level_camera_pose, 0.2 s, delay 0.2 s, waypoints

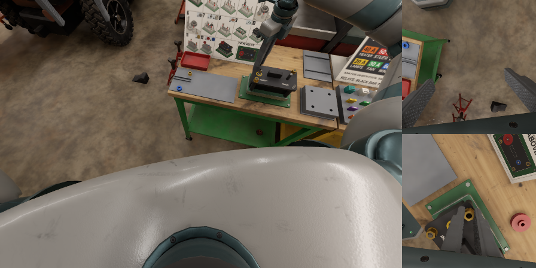R 259 437 507, 0 100 0, 80 0 60, 16. L -369 261 489, 0 100 0, -98 0 -18, 128. Head -10 69. Camera 555, 0 93 36, 100 0 0
R565609377500600500580500560016 L408565372500600500402500482128 E500500

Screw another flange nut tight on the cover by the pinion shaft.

R565611377500600500580500559000 E497497
